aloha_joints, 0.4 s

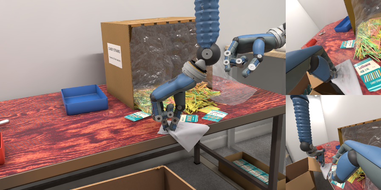R joints 80 45 67 112 7 -4 -71, 510 40 206, -30 67 -68, 76 60 26, 24, tips 27 40 198, 28 110 200, 11 70 120, -19 65 106. L joints 111 -8 1 119 54 41 14, 527 356 28, 1 2 -100, -54 -84 -2, 0, tips 26 -59 199, 31 -85 201, 11 -69 111, -19 -65 98. Torso joints 342. Camera -400 870 473, 87 -39 -29, -42 -90 -6
[1.933, -0.141, 0.010, 2.085, 0.942, 0.711, 0.250, 0.00, 0.026, -0.059, 0.199, 0.031, -0.085, 0.201, 0.011, -0.069, 0.111, -0.019, -0.065, 0.098, 1.401, 0.792, 1.169, 1.958, 0.131, -0.069, -1.232, 0.16, 0.027, 0.040, 0.198, 0.028, 0.110, 0.200, 0.011, 0.070, 0.120, -0.019, 0.065, 0.106, 0.342]

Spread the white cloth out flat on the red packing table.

[1.940, -0.144, 0.010, 2.089, 0.948, 0.709, 0.247, 0.00, 0.027, -0.069, 0.196, 0.032, -0.076, 0.198, 0.011, -0.071, 0.104, -0.019, -0.066, 0.093, 1.402, 0.792, 1.169, 1.958, 0.131, -0.069, -1.232, 0.16, 0.027, 0.040, 0.198, 0.027, 0.110, 0.200, 0.011, 0.070, 0.120, -0.019, 0.065, 0.106, 0.341]
